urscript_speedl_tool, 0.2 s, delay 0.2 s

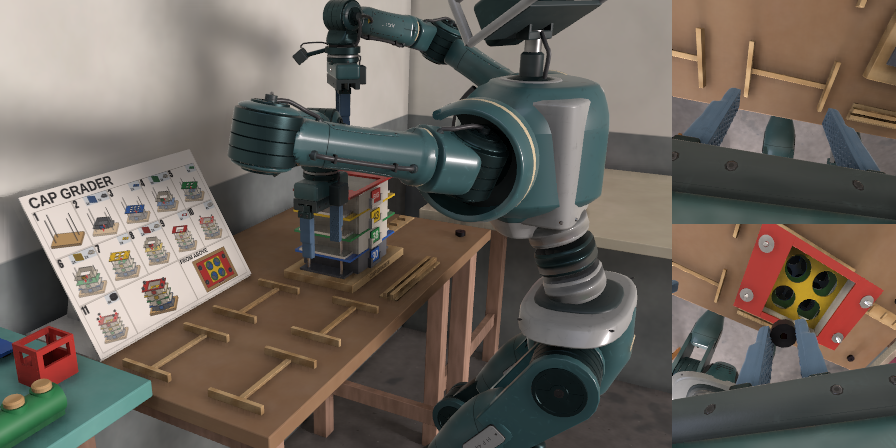R 13 252 1382, 0 100 1, -18 -1 98, 23. L -26 423 1137, 0 100 0, 50 0 87, 84. Base. Camera 584, 0 32 95, 100 0 0

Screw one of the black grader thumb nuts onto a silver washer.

speedl(in_tool([0.047, -0.084, 0.172, -0.03, -0.02, -0.88]), a=5) # right
rq_move(214) # right
speedl(in_tool([0.000, 0.000, 0.000, 0.00, 0.00, 0.00]), a=5) # left
rq_move(61) # left
set_base([0.000, 0.000, 0.00])
